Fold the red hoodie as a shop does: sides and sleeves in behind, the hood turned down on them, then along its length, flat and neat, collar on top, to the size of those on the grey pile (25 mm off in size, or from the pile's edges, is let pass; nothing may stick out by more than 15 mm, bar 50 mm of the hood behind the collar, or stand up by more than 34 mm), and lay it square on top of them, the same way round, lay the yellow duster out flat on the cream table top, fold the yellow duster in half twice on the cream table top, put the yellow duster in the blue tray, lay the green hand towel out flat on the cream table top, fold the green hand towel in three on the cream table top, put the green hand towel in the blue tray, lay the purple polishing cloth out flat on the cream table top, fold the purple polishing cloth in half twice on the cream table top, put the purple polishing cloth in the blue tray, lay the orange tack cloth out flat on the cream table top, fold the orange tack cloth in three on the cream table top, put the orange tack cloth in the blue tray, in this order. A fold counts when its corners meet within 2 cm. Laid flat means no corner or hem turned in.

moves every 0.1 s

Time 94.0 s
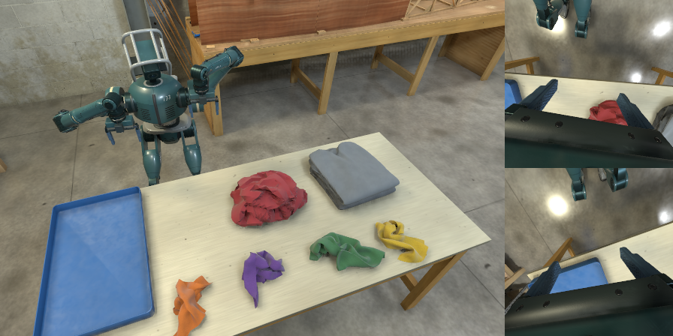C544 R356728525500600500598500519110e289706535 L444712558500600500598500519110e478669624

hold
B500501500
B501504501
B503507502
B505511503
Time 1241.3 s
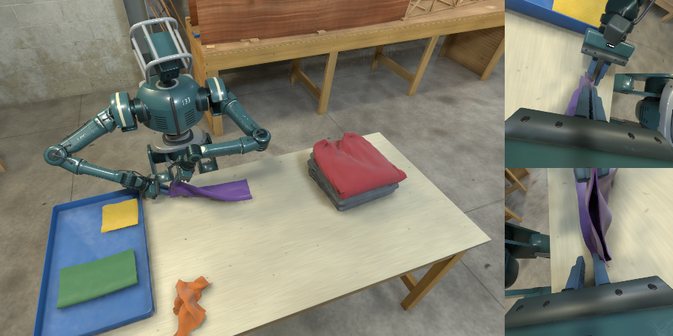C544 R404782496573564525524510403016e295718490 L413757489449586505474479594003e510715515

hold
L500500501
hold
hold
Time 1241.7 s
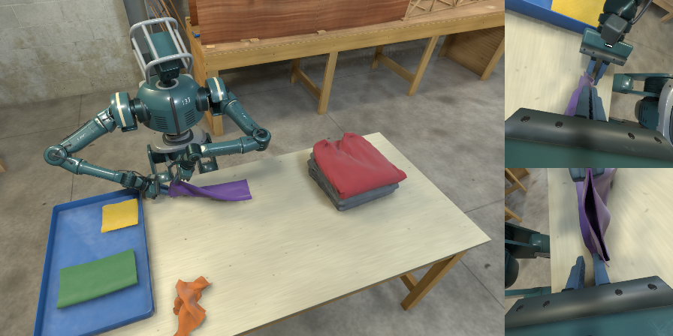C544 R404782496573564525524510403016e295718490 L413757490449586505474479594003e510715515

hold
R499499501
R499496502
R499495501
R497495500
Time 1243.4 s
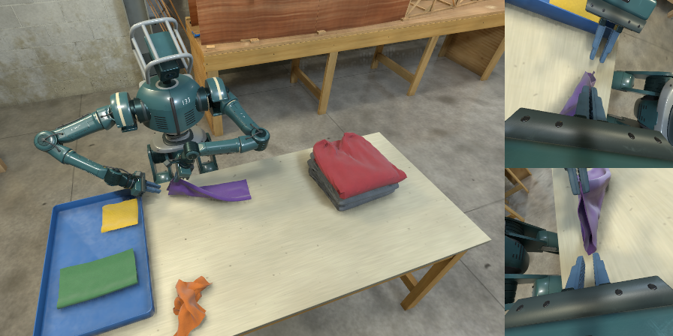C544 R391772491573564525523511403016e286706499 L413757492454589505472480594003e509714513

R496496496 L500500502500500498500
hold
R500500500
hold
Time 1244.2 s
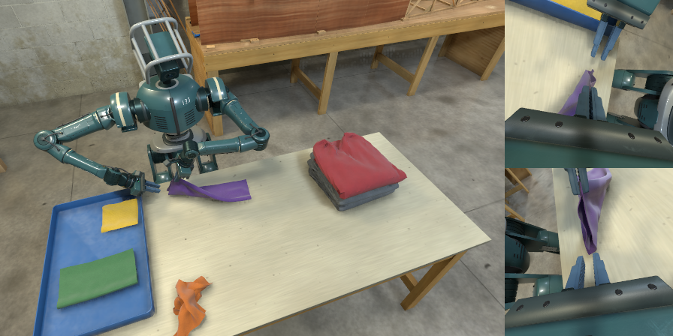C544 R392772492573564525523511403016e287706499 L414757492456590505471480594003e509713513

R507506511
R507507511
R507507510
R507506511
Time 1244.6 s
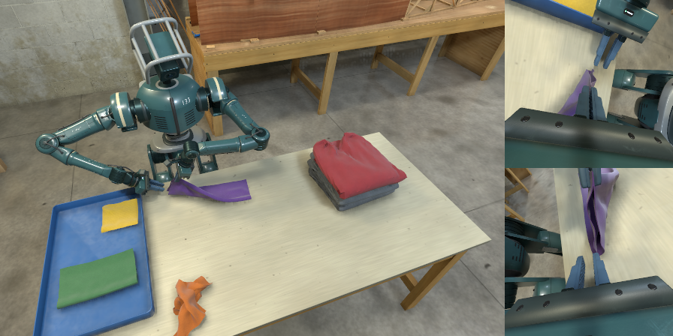C544 R395775497573564525523511403016e288709498 L414757492456590505471480594003e509713513

R507506510
R507506507
R508506503
R508506501
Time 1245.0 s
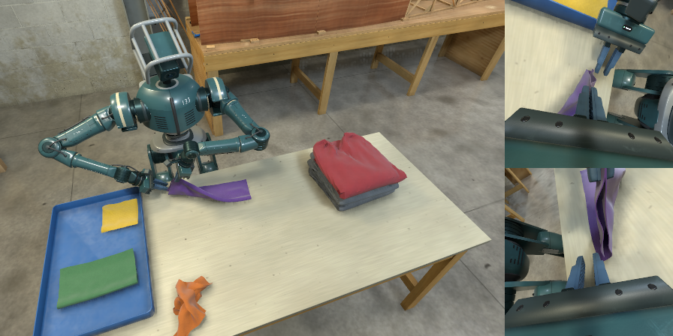C544 R398778500573564525523511403016e290713495 L414757492456590505471480594003e509713513

R507506501
R505506497
R503506493
R501504494499500501500
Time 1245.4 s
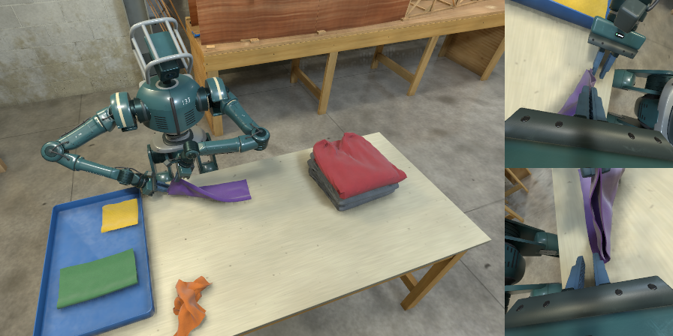C544 R400781499573564525523511403016e292716493 L414757492456590505471480594003e509713513

hold
R500499500500500500500
hold
R500500500
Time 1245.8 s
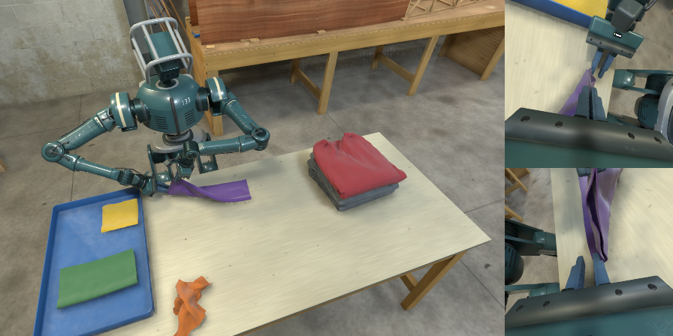C544 R401781498572564525523511403016e292716493 L414757492456590505471480594003e509713513

hold
R500501500
hold
R500502500
hold
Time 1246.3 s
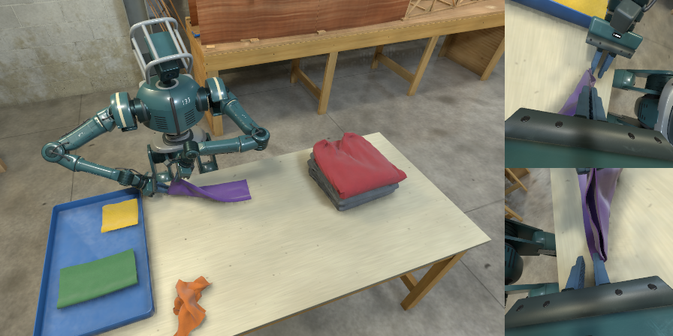C544 R401782498572564525523511403016e293716493 L414757492456590505471480594003e509713513

R500502500
hold
R500501500
R500501500
hold
R500501500
hold
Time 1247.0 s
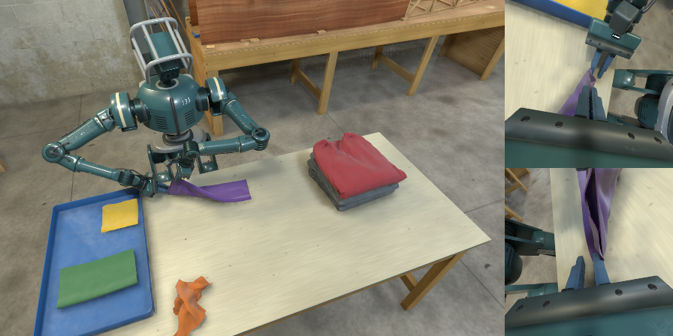C544 R401782498572564525523511403016e293716493 L414757492456590505471480594003e509713513

hold
L500502501
L500503502
R500501500 L500504503
R500502500 L499505503
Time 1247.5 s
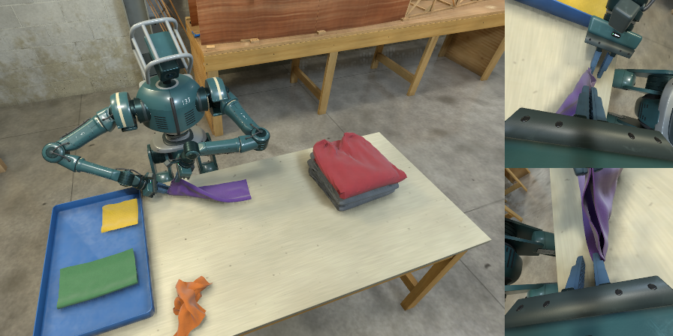C544 R401782498572564525523511403016e293716493 L414758492456590505471480594003e509714514

L499505503
L499505503
L500505502
L500504500
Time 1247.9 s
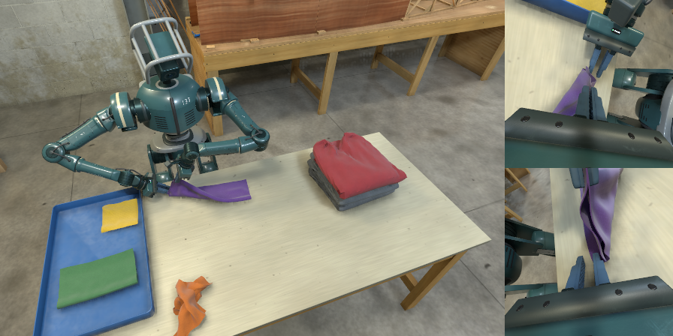C544 R401782498573564525523511403016e293716493 L413760494456590505472480594003e509715514

R500501500 L500505500
L500505499
L501504497
L501502495
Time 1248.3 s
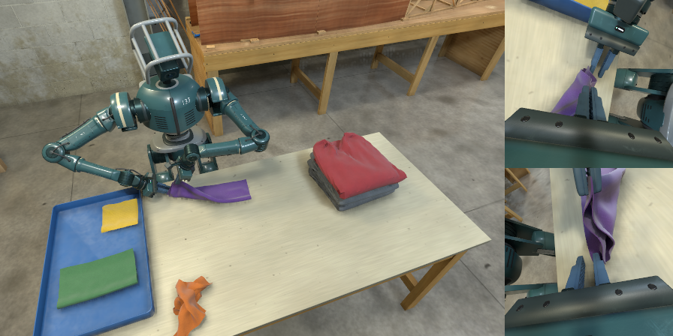C544 R401782498573564525523511403016e293716493 L413762493456589505471480594003e509716514

L501501494
L501501494
L502501494
L502501495
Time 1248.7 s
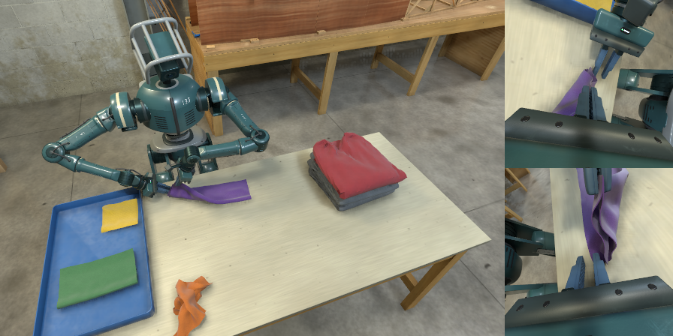C544 R401782498572564525523511403016e293716493 L414763490456589505472480594003e509716514

L501501496
hold
L500500500
hold
L500500499
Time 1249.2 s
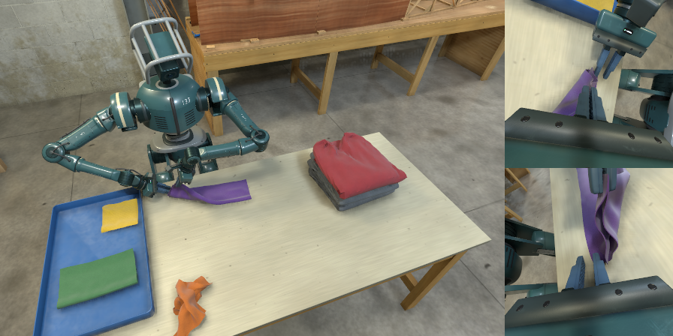C544 R401782498572564525523511403016e293716493 L414763490456589505472480594003e509716514

L500503496500500499500
L499505492
L499506490500501499500
L500506490500501499500
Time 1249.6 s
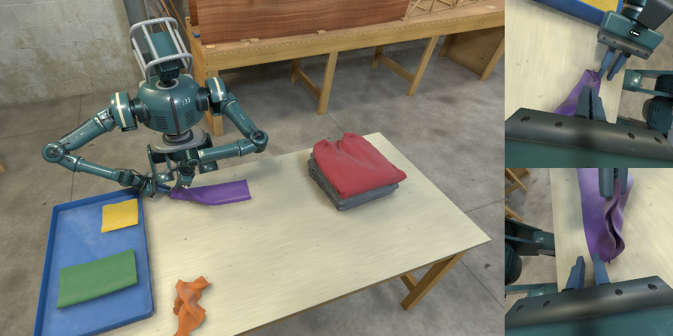C544 R401782498572564525523511403016e293716493 L414765487457590505472481594003e507717513

L500505490500500498500
L499505491500501498500
L498507491500501498500
L498508491
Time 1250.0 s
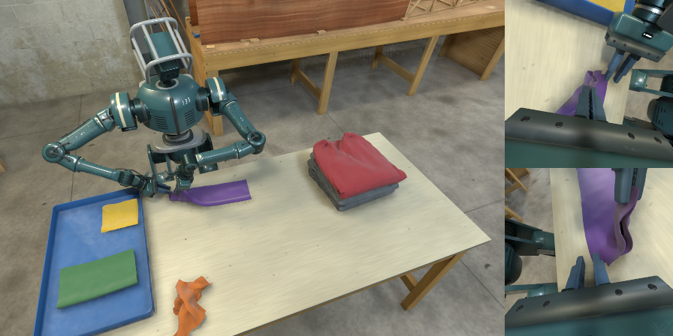C544 R401782498572564525523511403016e293716493 L414768482460591506473481594003e504717511

L498508491501501498500
L498508491
L498509490500501498500
L497508491500501498500
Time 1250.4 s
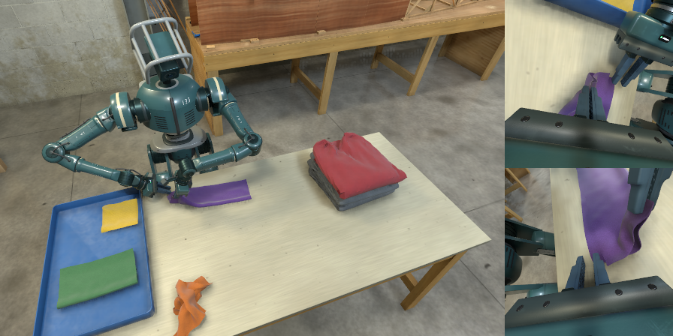C544 R401782498572564525523511403016e293716493 L413771479462592508473481594003e501718509

L498505495
hold
hold
hold
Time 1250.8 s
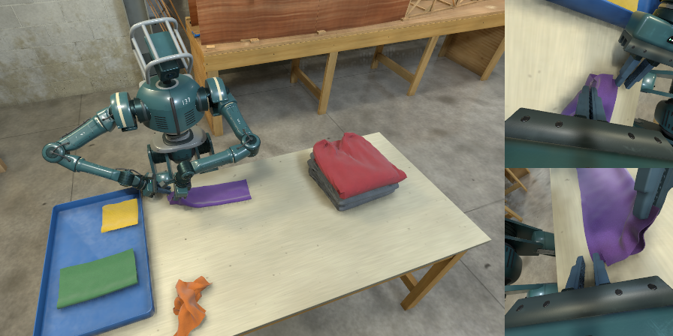C544 R401782498572564525523511403016e293716493 L412773477463593508474481595003e499718508

R498497501
R495492501
R489487499
R483485496
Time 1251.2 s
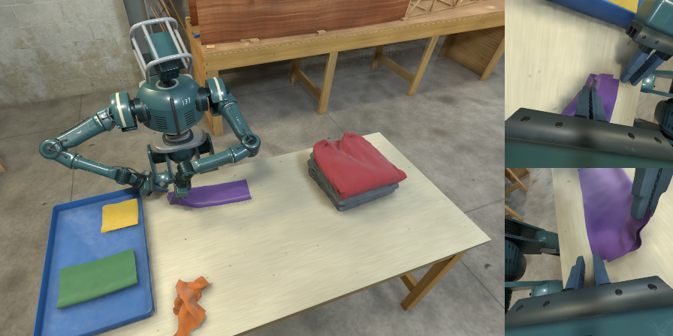C544 R397778498572565525523511403016e290713495 L412773477463593508474481595003e499718508

R481485494
R481485493500500500514
R481485490501501501500
R481484487502502502500
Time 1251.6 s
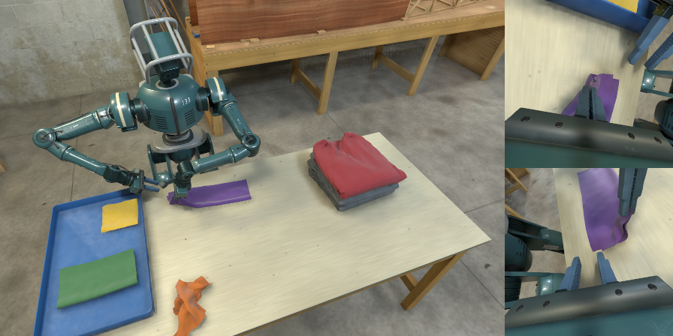C544 R388771494572565524522512403030e285704501 L412773477463593508474481595003e499718508

R481483485502503503500
R481483485502503504500
R482483485502502504500
R483484485502502504500
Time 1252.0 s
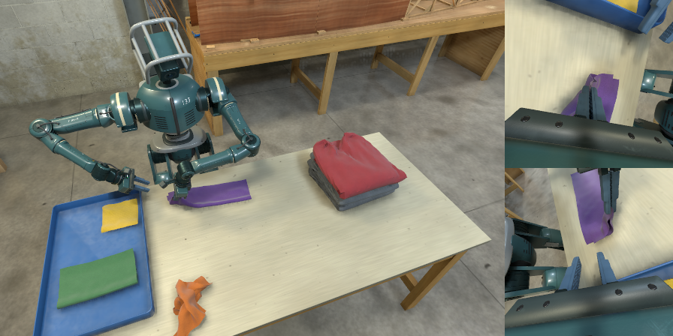C544 R380764487569569523517516403030e282697507 L412773477463593508474481595003e499718508

R483483485502503503500
R483485487502503503500
R489491492
hold
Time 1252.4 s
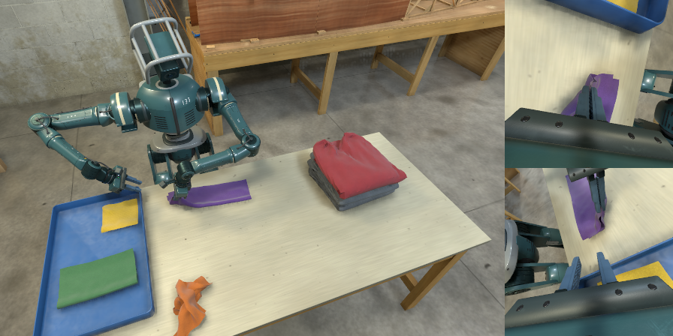C544 R374758483567571523514518403030e280693511 L412773477463593508474481595003e499718508

hold
hold
L498503497501501499500
L496507494501501497500
R500500500 L495508493501502496500
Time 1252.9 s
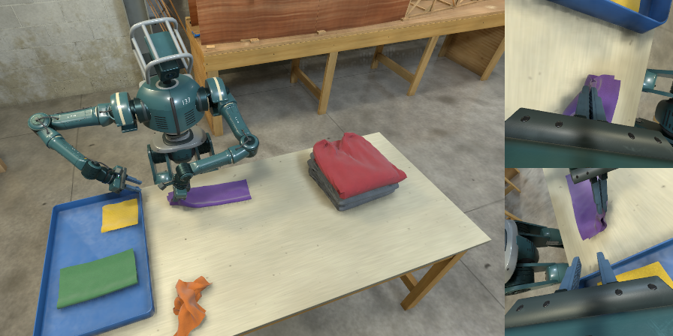C544 R375758483567571523514518403030e280693511 L412774476465593510474481595003e497718507

L496508492501502497500
L496508492501502497500
L496508493500502497500
L496508494500502496500
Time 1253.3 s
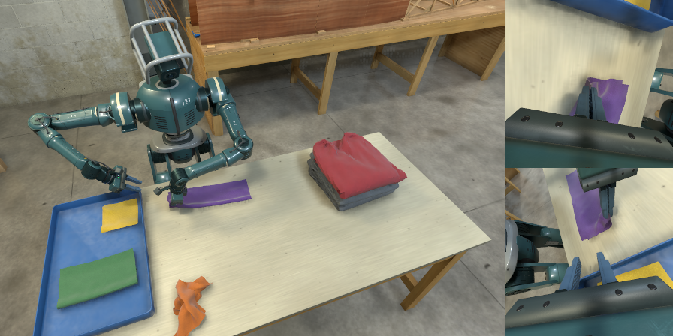C544 R375758483567571523514518403030e280693511 L410778472470595512477481595003e491719504

L497509494501502496500
L497509494501502496500
L497509495501502496500
L499506497500501497500
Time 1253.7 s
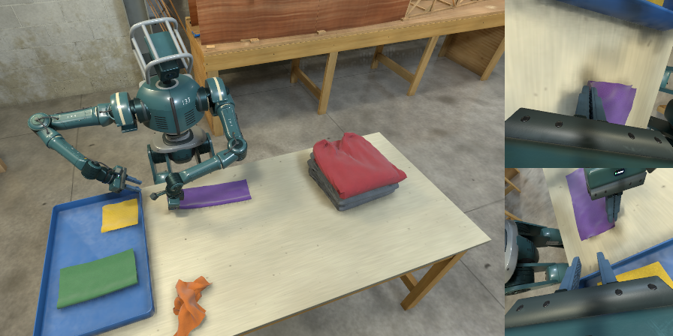C544 R375758483567571523514518403030e280693511 L408781470476596514479480596003e484719502

hold
hold
hold
L500501501500500500514
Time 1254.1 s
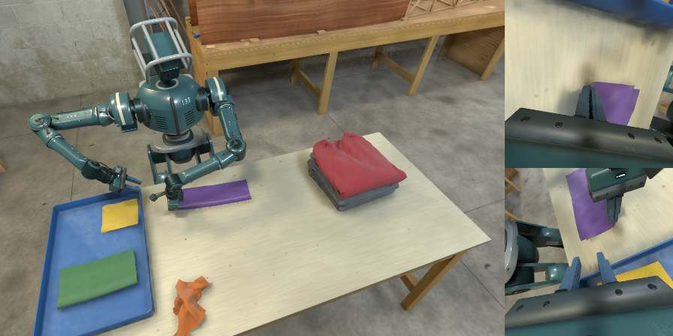C544 R375758483567571523514518403030e280693511 L408782470477596514478481596003e484719502

L500502502500500500509
L501502503
L501502502500500500519
L500502502
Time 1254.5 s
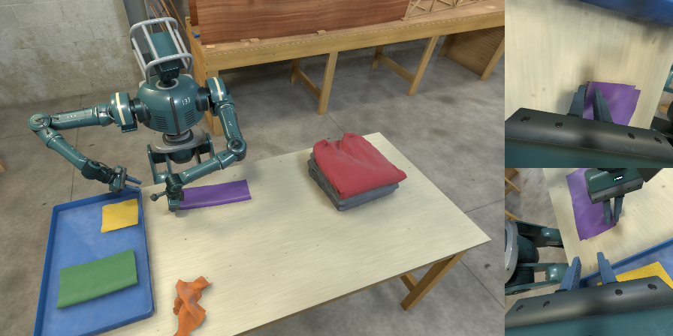C544 R375758483567571523514518403030e280693511 L409783471478596514478481596020e485719502

hold
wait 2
L500500500
L500500501
L499499502
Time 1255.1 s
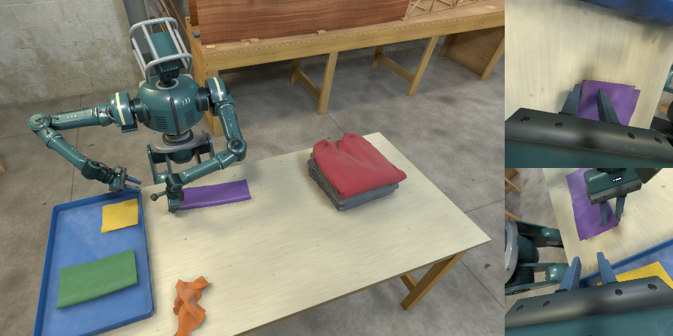C544 R375758483567571523514518403030e280693511 L409783471477596514479481596031e485719502

L499498502
L499491502
L499484503
L498485509497501496500
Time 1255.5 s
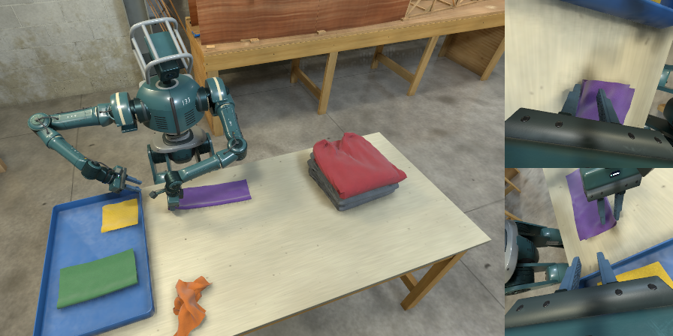C544 R375758483567571523514518403030e280693511 L408779472477596514479481596031e485718502

L497489516493501491500
L496491520492501490500
L496491520492501490500
L496492520492501490500e487482493
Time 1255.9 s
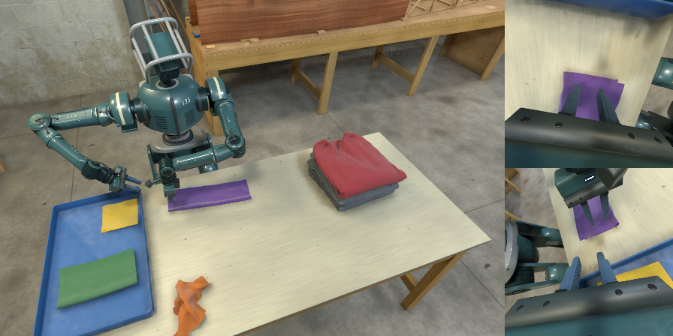C544 R375758483567571523514518403030e280693511 L406775480492600503478495598031e483711500

L497493518493501490500
L498495512496501494500
L499498504
hold
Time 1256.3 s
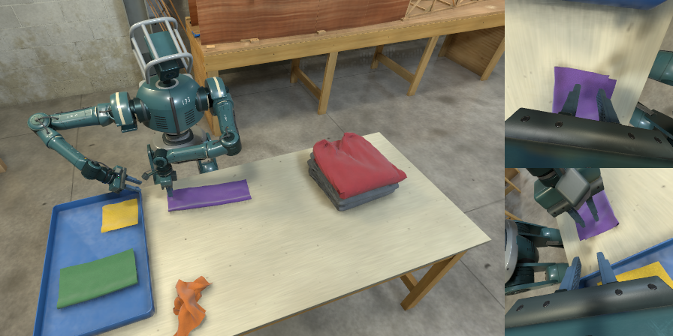C544 R375758483567571523514518403030e280693511 L405773485501600496479504598031e479707498

L500500500500500500500
hold
L500501501500501500505
L498505504500504500500
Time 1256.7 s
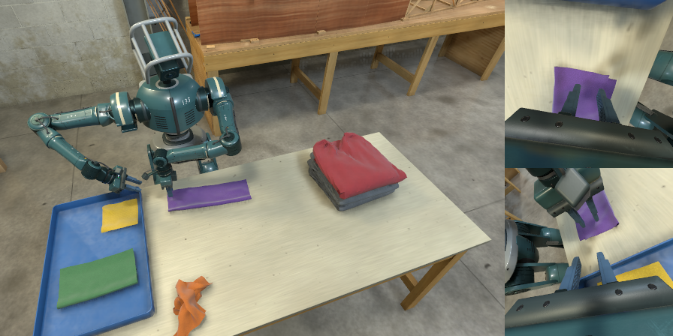C544 R375758483567571523514518403030e280693511 L405773486501600496480504598035e479707498

L496510509500508500500
L495512512500510500497
L495511512500510500500
L495511512500510500500
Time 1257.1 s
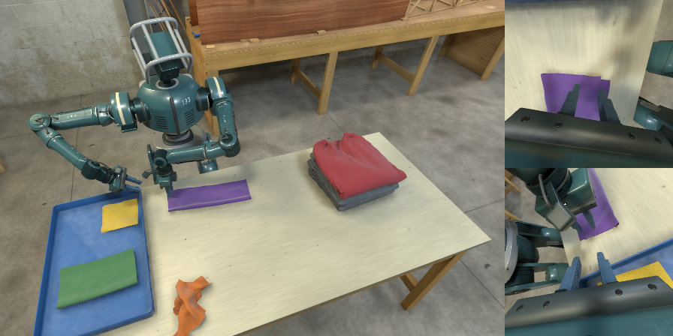C544 R375758483567571523514518403030e280693511 L403778490500600496493504600033e477709498

L496511511500509500500
L498507507500506500500
hold
hold
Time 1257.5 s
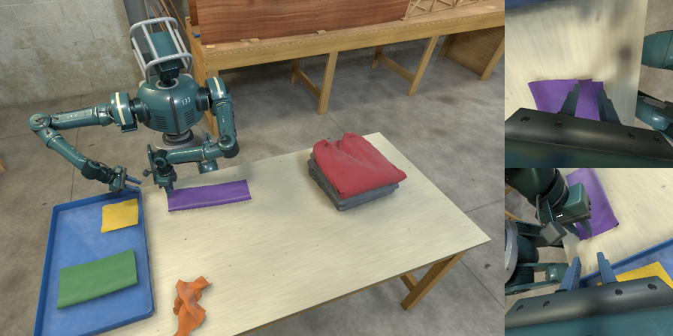C544 R375758483567571523514518403030e280693511 L402781493500600496503504600033e476710498

L500500500
hold
L499503501
L497505503
L497506503501499500500
L498505502
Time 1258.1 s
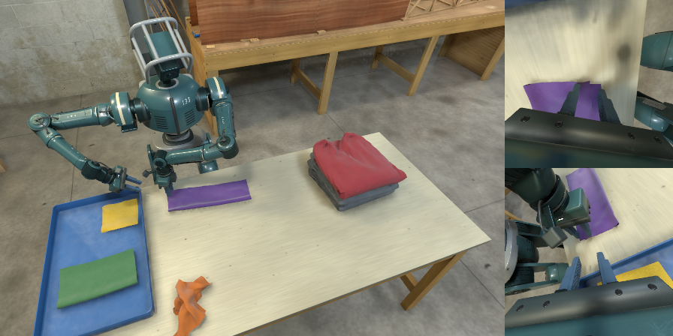C544 R375758483567571523514518403030e280693511 L401782494500600497502503600033e475712498

L499503502
hold
L500500500
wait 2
L500501500
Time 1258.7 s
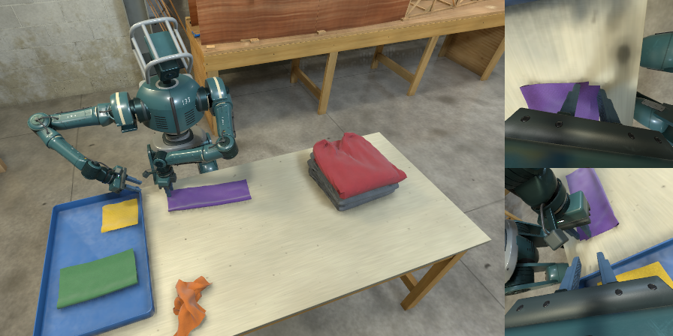C544 R375758483567571523514518403030e280693511 L401783495500600497502503600033e475712498

L500502500
L500503500
L500503500
L500502500
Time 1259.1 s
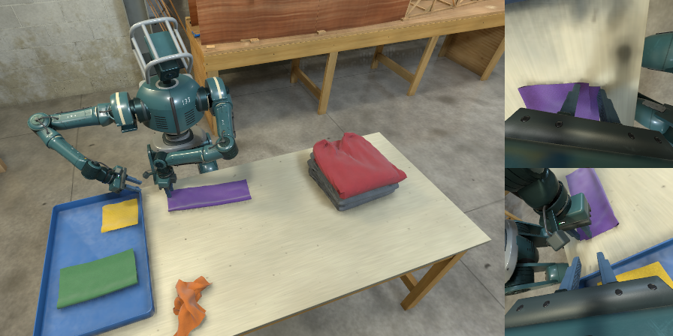C544 R375758483567571523514518403030e280693511 L401784495500600497502503600033e475713498

L500502500
L500503500
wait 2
L500502500500500500495
L500502501
L500502502500500500497
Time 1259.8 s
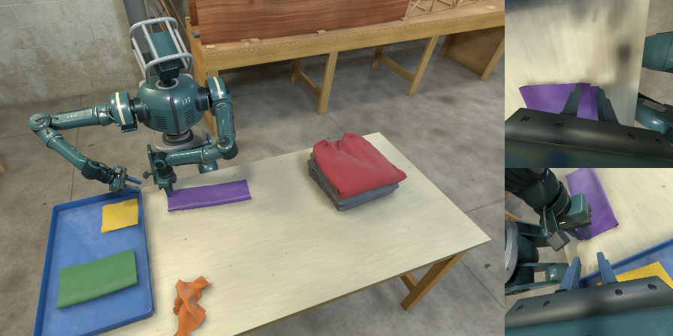C544 R375758483567571523514518403030e280693511 L401784495500600497502503600028e474713498

L500502503
L500503503500500500496
L501502503
L501502503501500500496
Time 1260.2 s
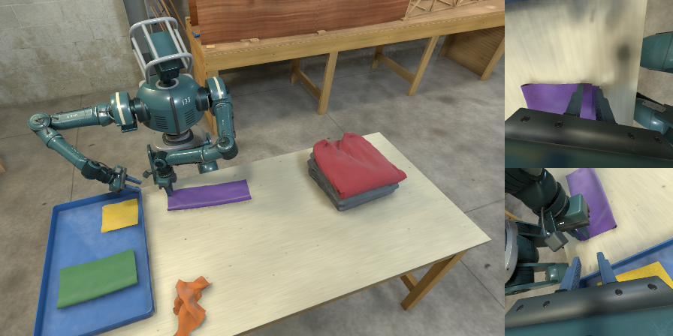C544 R375758483567571523514518403030e280693511 L401784495500600496502504600022e475713498

hold
L500503503500500500495
hold
L501502503
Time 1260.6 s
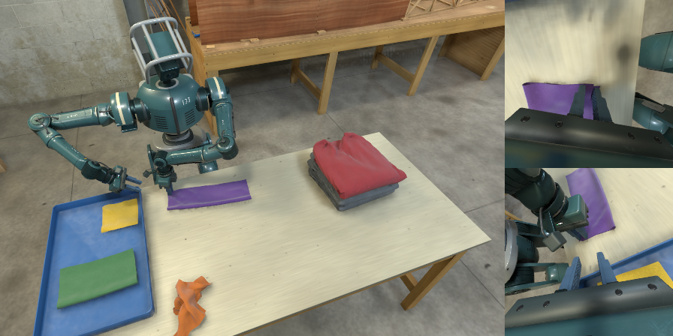C544 R375758483567571523514518403030e280693511 L401784496500600496502504600015e475713498

hold
hold
L500503501
L500503501501500500504
hold
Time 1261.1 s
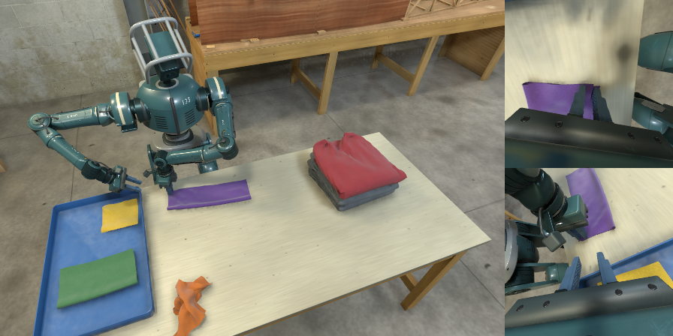C544 R375758483567571523514518403030e280693511 L401784496500600496502504600017e475713498

hold
L500503500500500500496
hold
hold
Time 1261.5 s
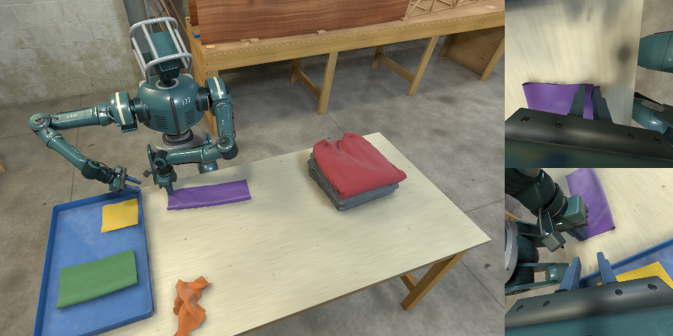C544 R375758483567571523514518403030e280693511 L401784496500600496502504600015e475713498

hold
hold
L501502501498500500500
L501501501493500500500
L500500501490500500504
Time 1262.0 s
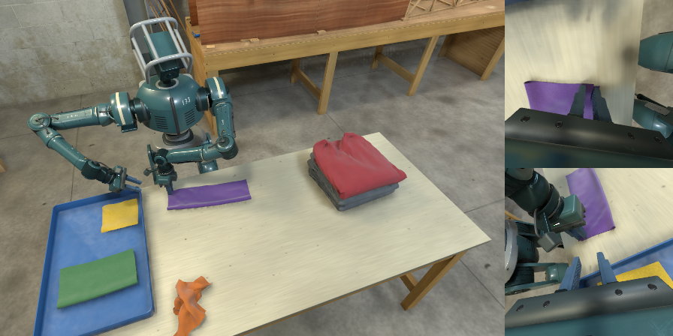C544 R375758483567571523514518403030e280693511 L401784497500599489502511599014e474712498

L500500501489500500500
L501501501489500500500
L501501500489500500496
L501501500491500500500
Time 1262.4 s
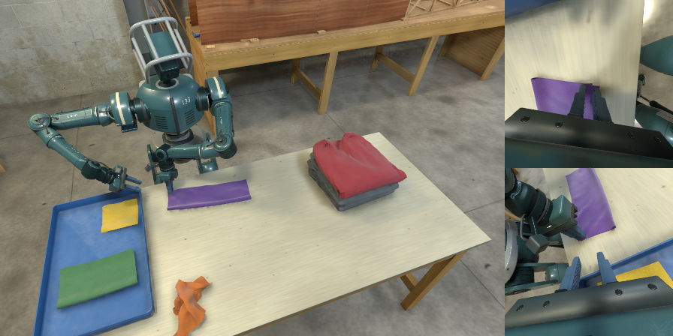C544 R375758483567571523514518403030e280693511 L401783497500596473502527596014e473711498

hold
hold
hold
L500497501
R500500499 L500493502500500500504
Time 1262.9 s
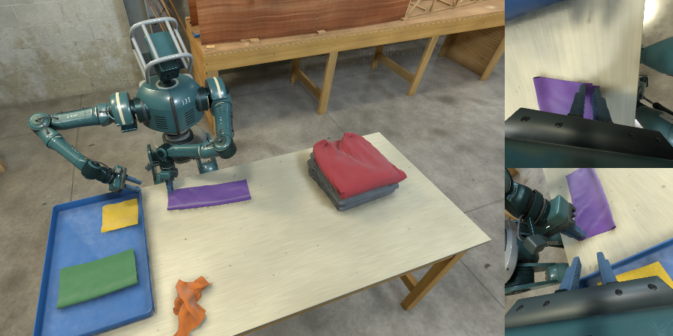C544 R375758483567571523514518403030e280693511 L401783497500596471502529596014e472711497

L500490502
R501499499499499500510 L501488501500500500507
R505499498496496502500 L506487500502498500500
R508498497493493504500 L514487498505496501500
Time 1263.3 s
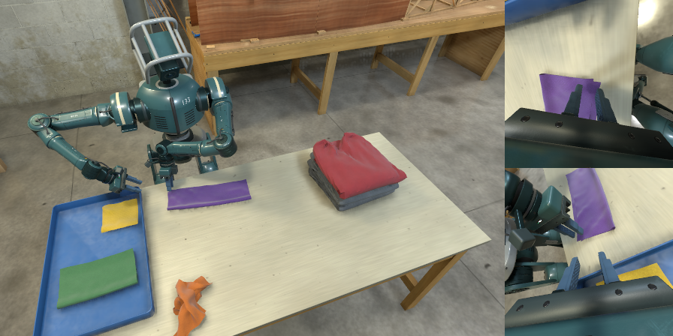C544 R375758482566572523516516403040e281694510 L402778498500596473500527596025e474708497

R510498497491491505500 L517487498506496501500
R510498498491491505500 L518488499507496500500
R510498497491491505500 L518488498507496500500
R509497497491491505500 L517487498507496501500
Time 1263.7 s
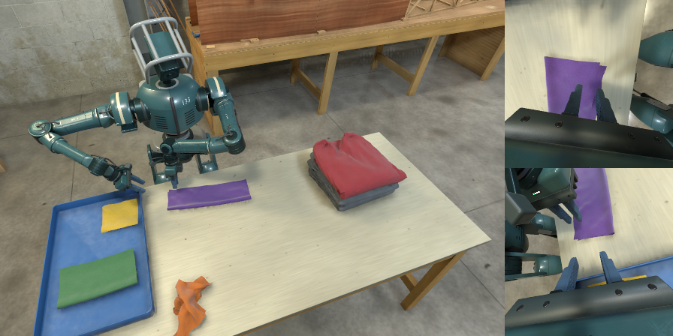C544 R380757481557579521529504404040e283698504 L410772497500598482494517598025e484705499

R509497497491492505500 L517487498506496501500
R511498497491491504515 L518487498506496501505
R516500498492489504500 L523489500504496502500
R520501500493487505500 L529491502502497504500
